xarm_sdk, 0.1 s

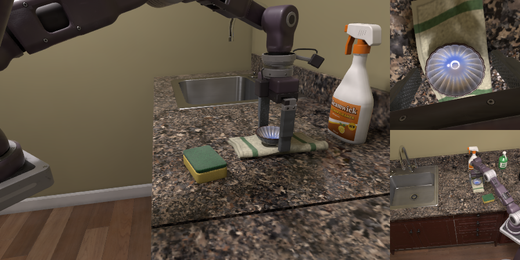R 617 -233 31, 0 0 -100, -71 -71 0, 110. Camera 56 -435 289, 73 57 -38, 60 -80 -5
arm.set_servo_cartesian([616.7, -233.4, 30.6, -179.9, 0.0, -45.0])
arm.set_gripper_position(850)

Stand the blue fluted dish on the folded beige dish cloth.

arm.set_servo_cartesian([615.7, -233.3, 42.6, -179.9, 0.0, -45.0])
